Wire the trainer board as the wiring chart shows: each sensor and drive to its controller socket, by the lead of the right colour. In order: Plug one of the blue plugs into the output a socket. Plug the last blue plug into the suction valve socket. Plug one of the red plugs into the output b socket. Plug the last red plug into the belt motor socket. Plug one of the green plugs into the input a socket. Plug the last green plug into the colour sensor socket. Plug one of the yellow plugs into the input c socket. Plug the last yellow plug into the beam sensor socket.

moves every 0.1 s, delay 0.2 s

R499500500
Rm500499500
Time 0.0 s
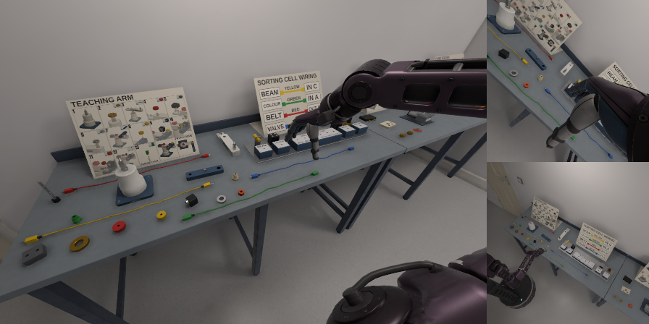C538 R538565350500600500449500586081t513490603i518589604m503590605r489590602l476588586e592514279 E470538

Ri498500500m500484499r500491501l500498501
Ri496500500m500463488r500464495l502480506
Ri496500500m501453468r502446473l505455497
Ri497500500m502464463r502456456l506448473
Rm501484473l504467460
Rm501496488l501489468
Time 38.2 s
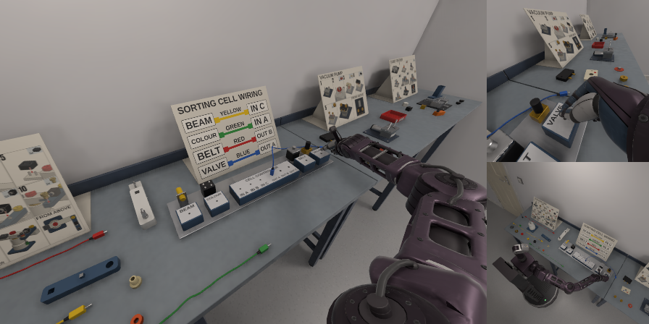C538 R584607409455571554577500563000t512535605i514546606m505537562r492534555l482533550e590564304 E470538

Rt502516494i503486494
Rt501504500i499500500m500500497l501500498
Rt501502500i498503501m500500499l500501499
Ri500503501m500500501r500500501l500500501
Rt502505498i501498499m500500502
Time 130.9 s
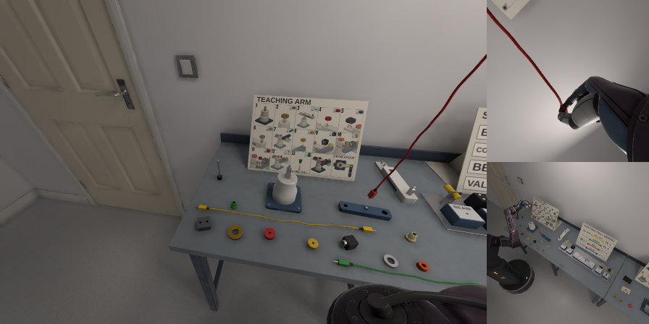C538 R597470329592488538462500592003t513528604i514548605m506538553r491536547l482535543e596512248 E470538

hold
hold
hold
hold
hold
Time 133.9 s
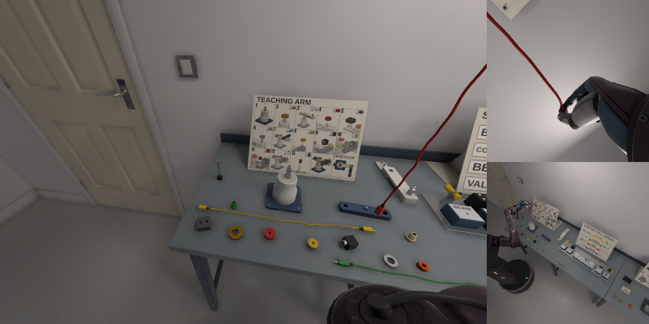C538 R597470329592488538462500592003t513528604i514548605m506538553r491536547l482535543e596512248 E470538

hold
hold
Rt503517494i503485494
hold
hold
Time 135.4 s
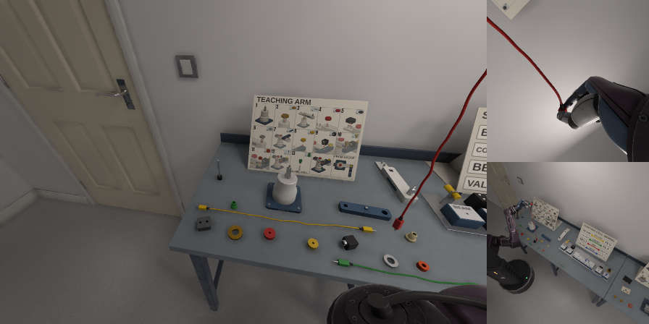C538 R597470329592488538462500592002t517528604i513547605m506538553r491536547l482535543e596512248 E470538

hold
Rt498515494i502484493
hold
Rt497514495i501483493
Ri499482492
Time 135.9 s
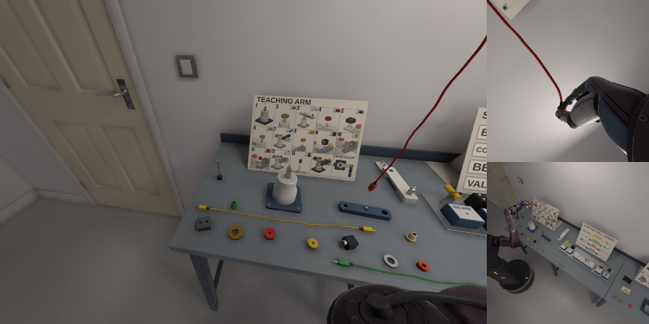C538 R597470329592488538462500592002t519529603i516549606m506538553r491536547l482535543e596512248 E470538

hold
hold
Rt504515494i494482491
Rt508515494
hold
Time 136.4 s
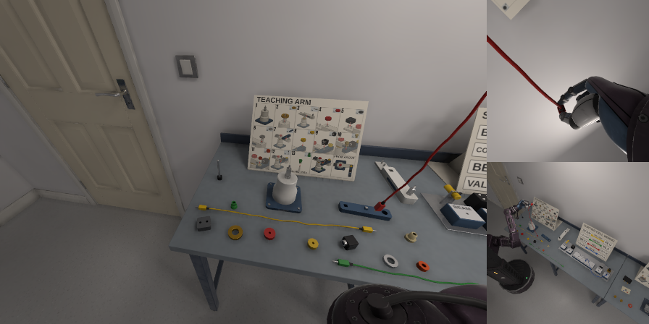C538 R597470329592488538462500592000t510530603i523546605m506538553r491536547l482535543e596512248 E470538

Rt510517494i500485493
Rt505517494i502487495
hold
Rt498516494
Rt497515495i503485494
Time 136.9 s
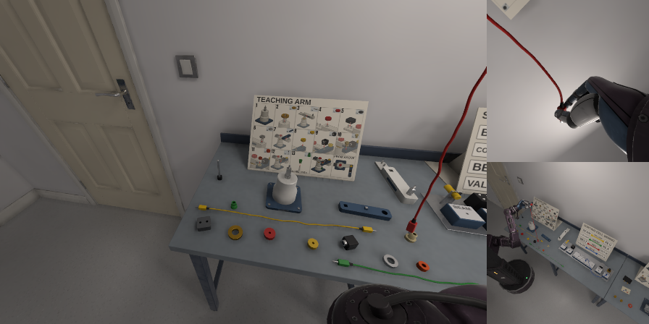C538 R597470329592488538462500592002t520528603i513547605m506538553r491536547l482535543e596512248 E470538

hold
Rt497514495i503484493
hold
Rt498515494i500483492
hold
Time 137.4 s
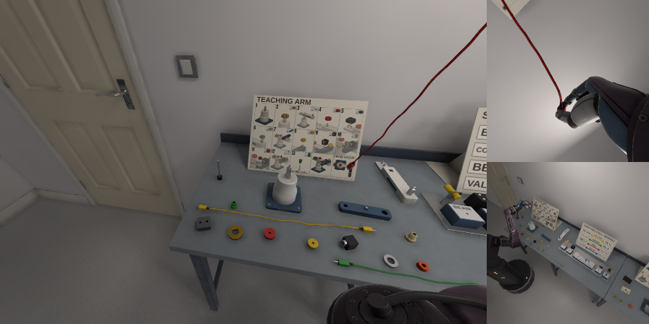C538 R597470329592488538462500592002t517528604i518548606m506538553r491536547l482535543e596512248 E470538

hold
Rt503516494
hold
hold
hold
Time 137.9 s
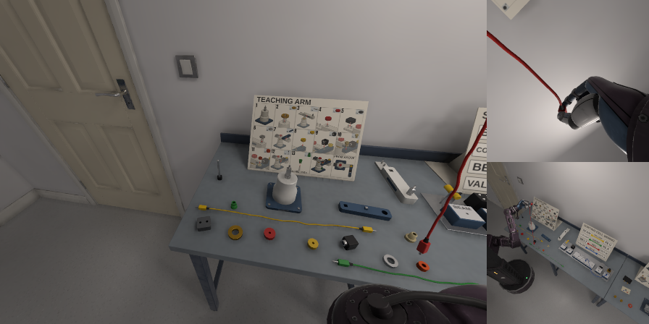C538 R597470329592488538462500592002t514528604i516548605m506538553r491536547l482535543e596512248 E470538

hold
hold
hold
hold
hold
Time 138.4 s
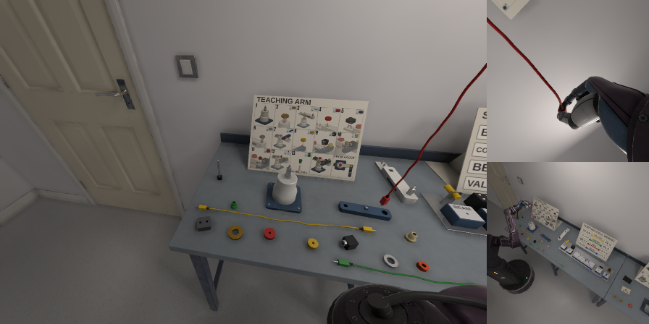C538 R597470329592488538462500592002t514528604i516548605m506538553r491536547l482535543e596512248 E470538

hold
hold
hold
hold
Rt504516494
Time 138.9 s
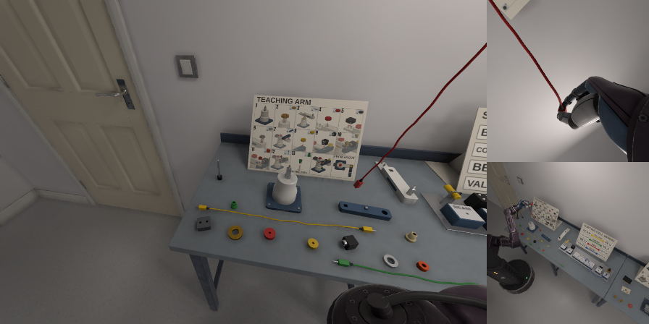C538 R597470329592488538462500592002t515528604i516548605m506538553r491536547l482535543e596512248 E470538

hold
hold
hold
hold
hold
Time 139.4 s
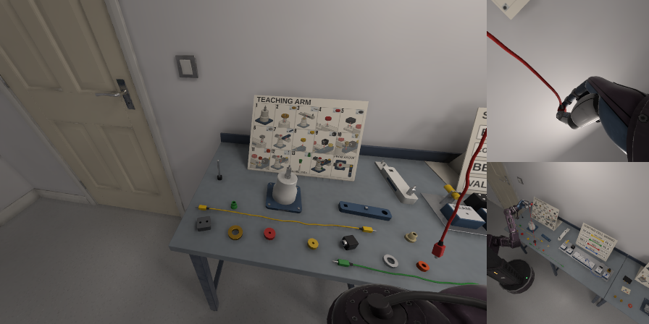C538 R597470329592488538462500592003t516527604i516547605m506538553r491536547l482535543e596512248 E470538

hold
hold
hold
hold
hold
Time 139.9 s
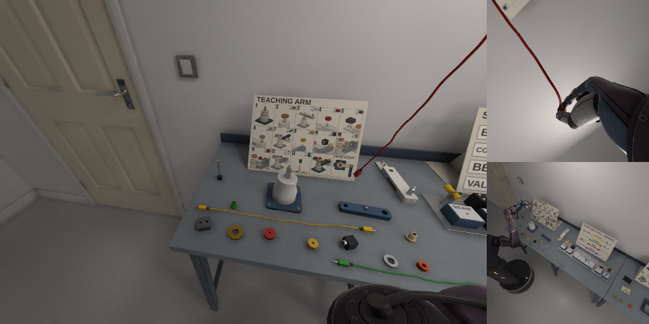C538 R597470329592488538462500592003t517527604i516547605m506538553r491536547l482535543e596512248 E470538

hold
hold
hold
hold
hold
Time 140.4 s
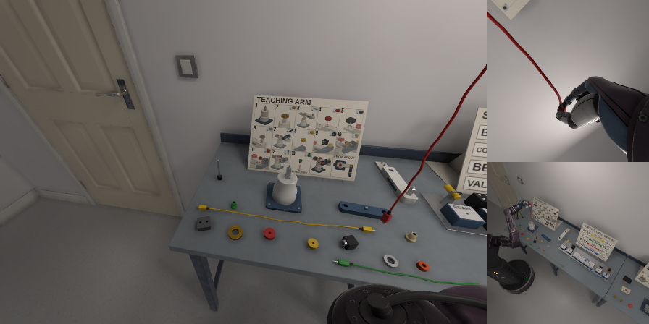C538 R597470329592488538462500592003t517527604i516547605m506538553r491536547l482535543e596512248 E470538

Rt500516494
hold
hold
hold
hold
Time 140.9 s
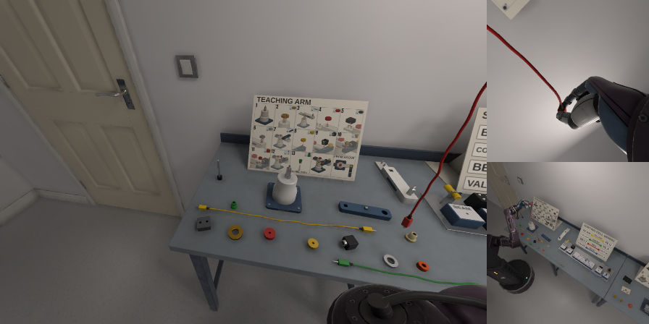C538 R597470329592488538462500592003t516528604i516547605m506538553r491536547l482535543e596512248 E470538

hold
hold
hold
hold
hold
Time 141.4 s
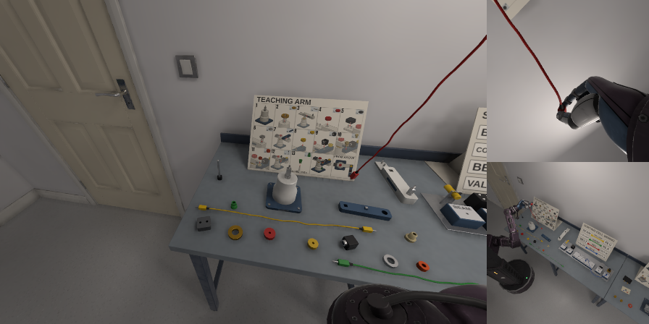C538 R597470329592488538462500592003t516528604i516547605m506538553r491536547l482535543e596512248 E470538

hold
hold
hold
hold
hold
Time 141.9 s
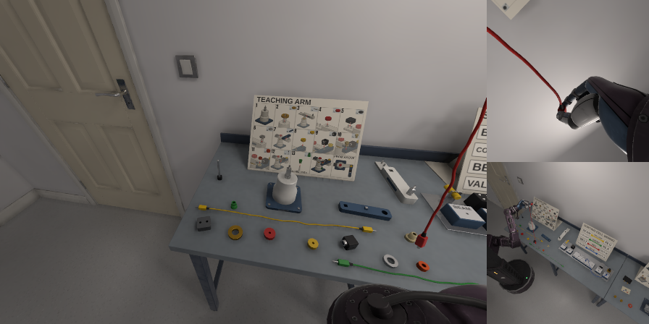C538 R597470329592488538462500592003t516528604i516547605m506538553r491536547l482535543e596512248 E470538

hold
hold
hold
hold
hold
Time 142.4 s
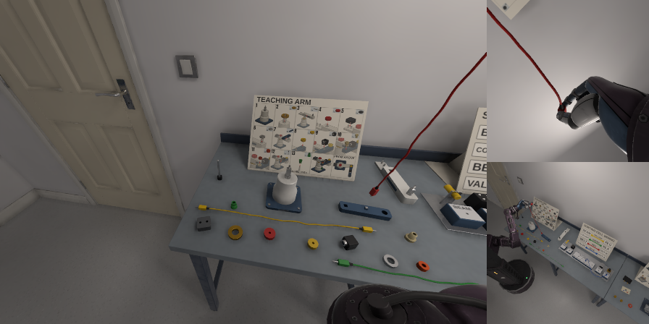C538 R597470329592488538462500592003t516528604i516547605m506538553r491536547l482535543e596512248 E470538

hold
hold
hold
hold
hold
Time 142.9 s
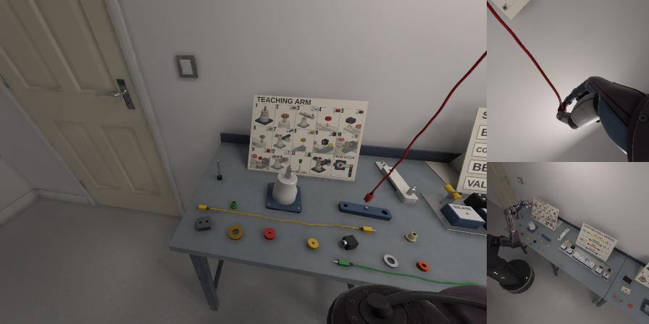C538 R597470329592488538462500592003t516528604i516547605m506538553r491536547l482535543e596512248 E470538

hold
hold
hold
hold
hold
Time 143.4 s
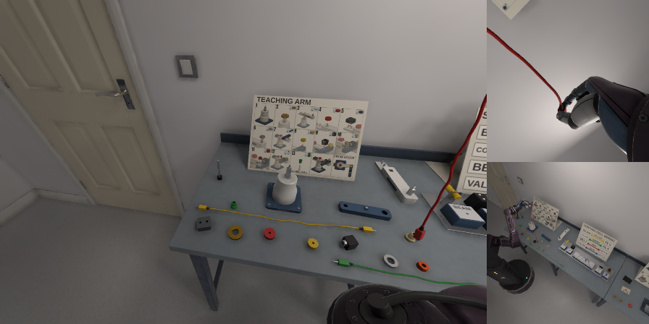C538 R597470329592488538462500592003t516528604i516547605m506538553r491536547l482535543e596512248 E470538

hold
hold
hold
hold
hold
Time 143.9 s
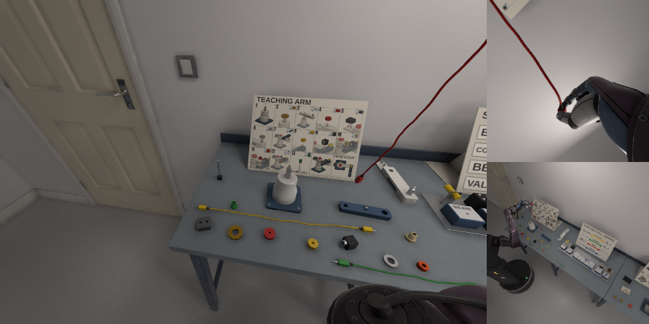C538 R597470329592488538462500592003t516528604i516548605m506538553r491536547l482535543e596512248 E470538

hold
hold
hold
hold
hold
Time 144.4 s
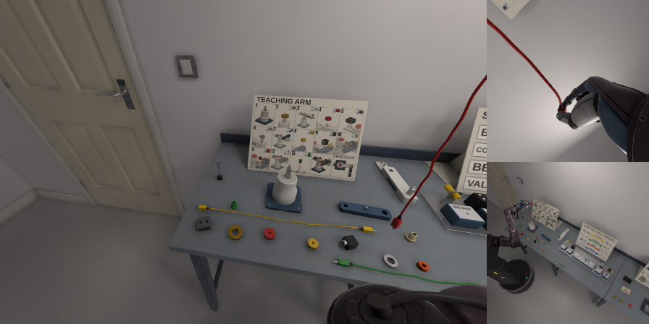C538 R597470329592488538462500592003t516528604i516547605m506538553r491536547l482535543e596512248 E470538

hold
hold
hold
hold
hold
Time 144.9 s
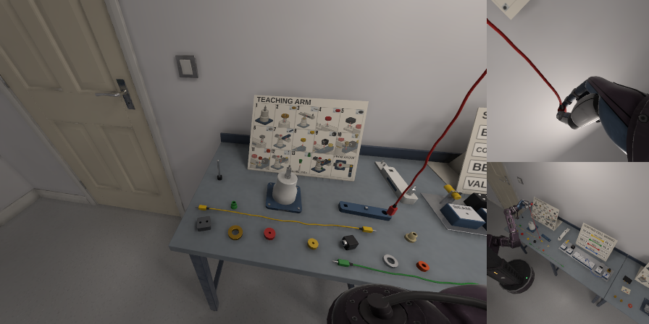C538 R597470329592488538462500592003t515528604i516547605m506538553r491536547l482535543e596512248 E470538

hold
hold
hold
hold
hold
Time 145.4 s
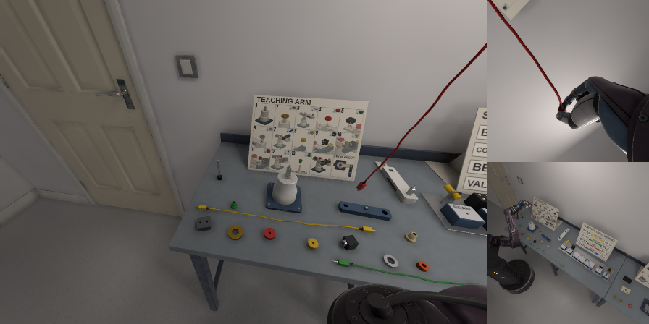C538 R597470329592488538462500592003t515528604i516547605m506538553r491536547l482535543e596512248 E470538

hold
hold
hold
hold
hold
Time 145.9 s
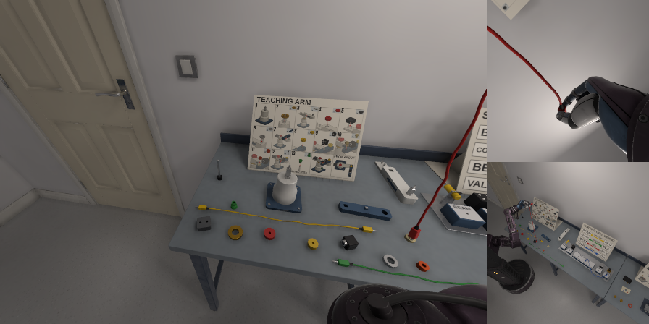C538 R597470329592488538462500592003t515528604i516547605m506538553r491536547l482535543e596512248 E470538

hold
hold
hold
hold
hold
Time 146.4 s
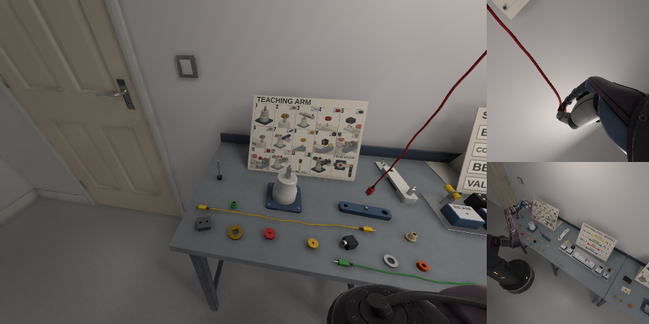C538 R597470329592488538462500592003t515528604i516547605m506538553r491536547l482535543e596512248 E470538

hold
hold
hold
hold
hold
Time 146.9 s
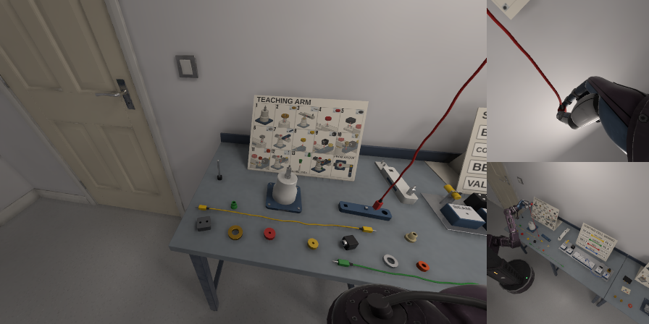C538 R597470329592488538462500592003t515528604i516547605m506538553r491536547l482535543e596512248 E470538

hold
hold
Rt502516494
hold
hold
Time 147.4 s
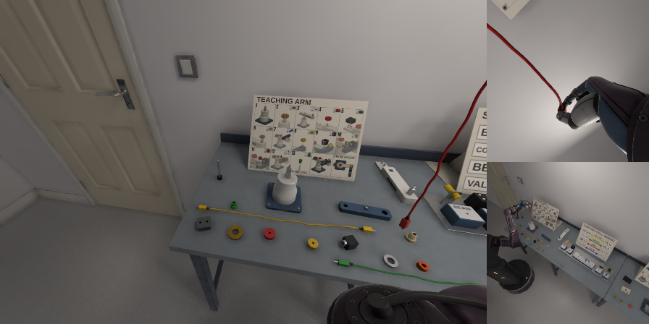C538 R597470329592488538462500592003t515528604i516547605m506538553r491536547l482535543e596512248 E470538

hold
hold
B496496501
B490490501
R500500500 B482483502
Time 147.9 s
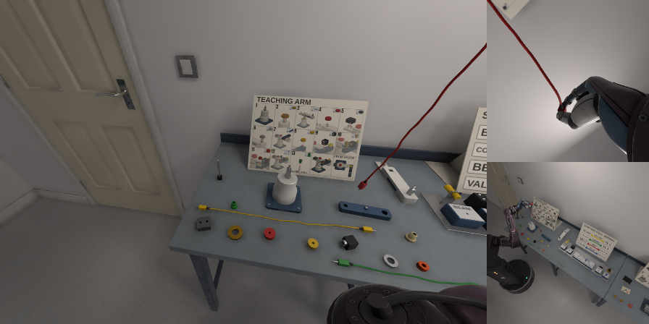C538 R597470329592488538462500592003t516528604i516547605m506538553r491536547l482535543e596512248 E470538

B475476503
R501500498 B468470504
B463465504
B459461505
R498499499500499500500 B455456506
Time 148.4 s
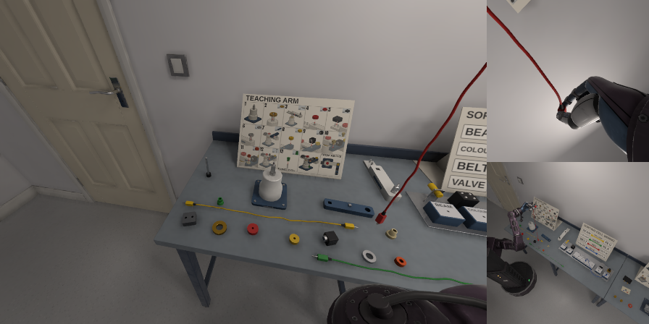C538 R597470330592488538462501592003t516528604i516547605m506538553r491536547l482535543e597512248 E470538

B452453506
B449451506
B449451506
B448450506
B449451506
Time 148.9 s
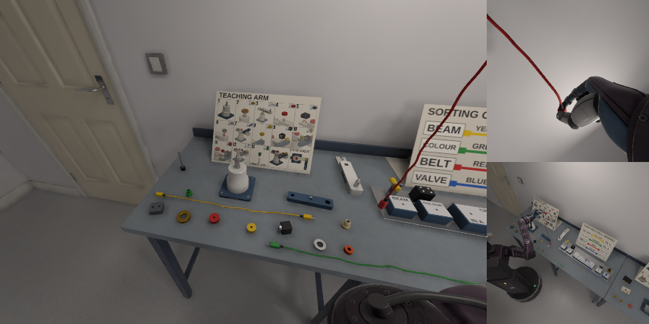C538 R597470329591488539461500592003t516528604i516547605m506538553r491536547l482535543e596512249 E470538

B451453506
B455457505
B459461505
B464465505
B469470504
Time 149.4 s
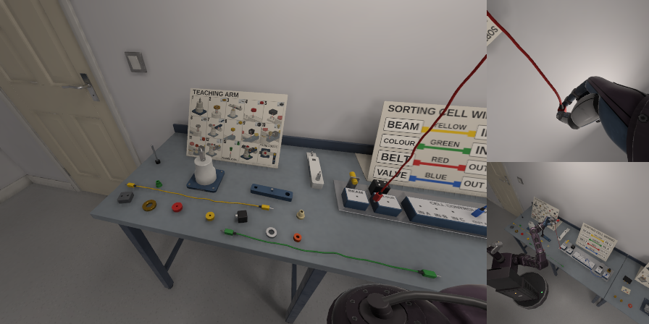C538 R596470329591488539461500592003t516528604i516547605m506538553r491536547l482535543e596512249 E470538

B476477503
B482484502
R496499500 B490491501
hold
hold
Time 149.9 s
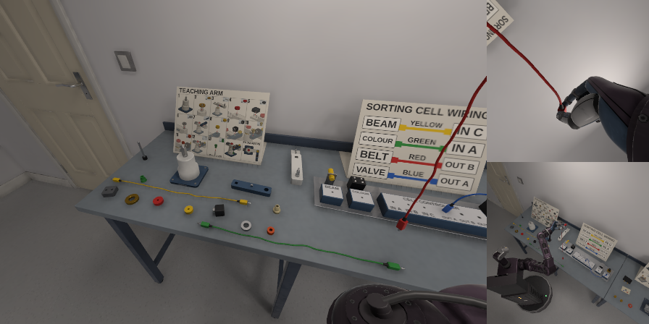C538 R596470329591488539461500592003t516528604i516547605m506538553r491536547l482535543e595512249 E470538

hold
hold
hold
hold
hold
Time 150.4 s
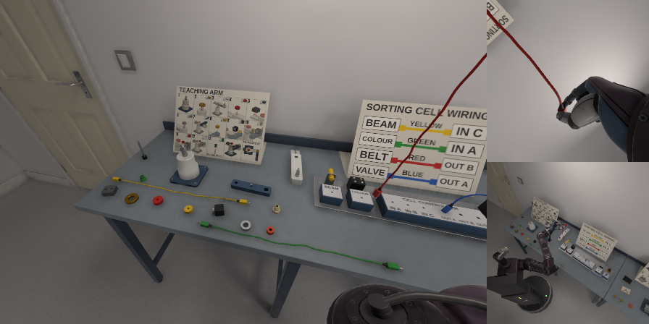C538 R597470329591488539461500592003t516528604i516547605m506538553r491536547l482535543e596512248 E470538

hold
hold
hold
hold
E499500
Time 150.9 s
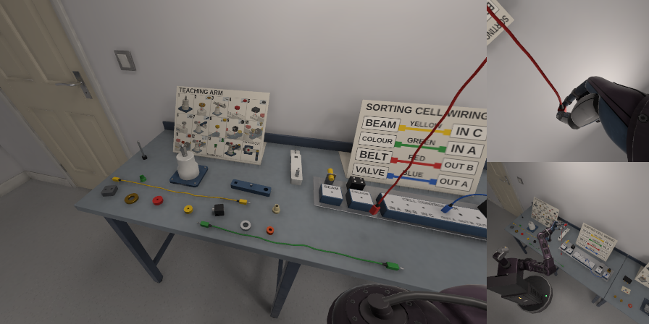C538 R597470329591488539461500592003t516528604i516547605m506538553r491536547l482535543e596512248 E470538

E486502
E459506
E425512
E397516
E384518
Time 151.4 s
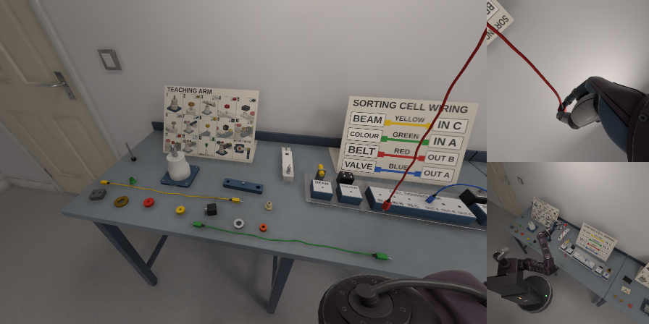C539 R583470341585488551449501586003t516528604i516547605m506538553r491536547l482535543e593512261 E462539

E392517
E418513
hold
hold
hold
